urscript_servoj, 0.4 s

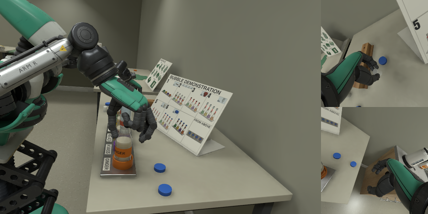R joints 120 96 -69 123 85 -91 37, 442 -399 1019, 0 0 -100, 98 -21 0, 47, tips 15 15 124, 24 78 125, 6 78 125, -10 40 66, -21 39 59. L joints 135 77 -115 114 63 -75 69, 561 371 876, 0 0 -100, -88 -48 0, 13, tips 15 -33 124, 23 -61 125, 6 -62 125, -10 -42 58, -22 -41 53. Torso joints 132. Base. Camera 385 -835 1231, 26 92 -30, 96 -24 12
servoj([2.0920, 1.6838, -1.1967, 2.1463, 1.4841, -1.5826, 0.6390]) # right
rq_move(129) # right
set_thumb([0.015, 0.015, 0.124]) # right
set_index([0.024, 0.078, 0.125]) # right
set_middle([0.006, 0.078, 0.125]) # right
set_ring([-0.010, 0.040, 0.066]) # right
set_little([-0.021, 0.039, 0.059]) # right
servoj([2.3516, 1.3433, -2.0064, 1.9841, 1.0910, -1.3050, 1.1966]) # left
rq_move(219) # left
set_thumb([0.015, -0.033, 0.124]) # left
set_index([0.023, -0.061, 0.125]) # left
set_middle([0.006, -0.062, 0.125]) # left
set_ring([-0.010, -0.042, 0.058]) # left
set_little([-0.022, -0.041, 0.053]) # left
set_torso([0.132])
set_base([0.000, 0.000, 0.0000])

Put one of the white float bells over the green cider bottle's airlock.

servoj([2.1397, 1.6811, -1.2305, 2.1449, 1.4849, -1.5935, 0.6377]) # right
rq_move(128) # right
set_index([0.024, 0.079, 0.125]) # right
set_middle([0.006, 0.079, 0.125]) # right
servoj([2.4893, 1.2685, -1.9419, 2.0890, 1.2426, -1.4323, 1.1824]) # left
rq_move(254) # left
set_thumb([0.015, -0.040, 0.122]) # left
set_index([0.023, -0.057, 0.124]) # left
set_middle([0.006, -0.057, 0.123]) # left
set_ring([-0.010, -0.043, 0.057]) # left
set_little([-0.021, -0.041, 0.052]) # left
set_torso([0.129])
